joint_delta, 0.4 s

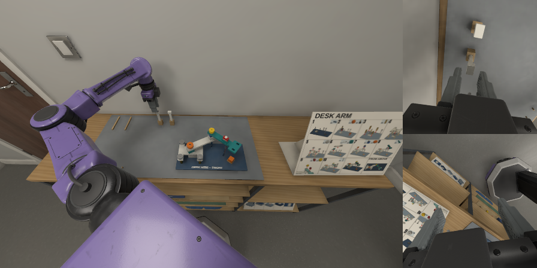R joints 160 73 46 116 68 131 -93, 391 -335 301, 0 0 -100, -99 10 0, 94. L joints 98 89 85 89 -52 -115 -18, 441 561 139, 0 0 -100, -84 -54 0, 30. Torso joints 708. Base. Head 34 52. Camera 113 42 617, 52 34 -78, 56 -83 0

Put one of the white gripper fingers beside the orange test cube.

L494500494503488520487500
